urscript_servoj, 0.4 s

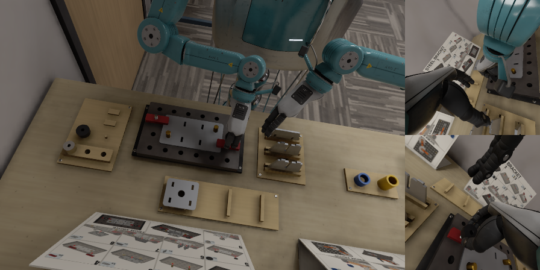R joints 30 24 -73 113 -3 -95 83, 360 -74 94, 0 0 -100, 98 -19 0, 32, tips 15 24 124, 22 69 125, 4 71 125. L joints 55 35 -81 128 31 -73 51, 347 32 198, 0 0 -100, -76 65 0, 83, tips 15 2 125, 24 -96 125, 7 -96 125. Torso joints 475. Base. Camera 766 -187 800, -49 2 -87, -12 99 10
servoj([0.5171, 0.4110, -1.2718, 1.9762, -0.0590, -1.6532, 1.4465]) # right
rq_move(171) # right
set_thumb([0.015, 0.024, 0.124]) # right
set_index([0.022, 0.069, 0.125]) # right
set_middle([0.004, 0.071, 0.125]) # right
servoj([0.9620, 0.6037, -1.4164, 2.2308, 0.5325, -1.2759, 0.8821]) # left
rq_move(33) # left
set_thumb([0.015, 0.002, 0.125]) # left
set_index([0.024, -0.096, 0.125]) # left
set_middle([0.007, -0.096, 0.125]) # left
set_torso([0.475])
set_base([0.000, 0.000, 0.0000])

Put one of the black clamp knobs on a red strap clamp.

servoj([0.5017, 0.4126, -1.2790, 1.9432, -0.0752, -1.6157, 1.4566]) # right
rq_move(211) # right
set_thumb([0.019, 0.059, 0.111]) # right
set_index([0.020, 0.047, 0.117]) # right
set_middle([0.004, 0.057, 0.120]) # right
servoj([0.9622, 0.6026, -1.4166, 2.2304, 0.5324, -1.2767, 0.8824]) # left
rq_move(34) # left
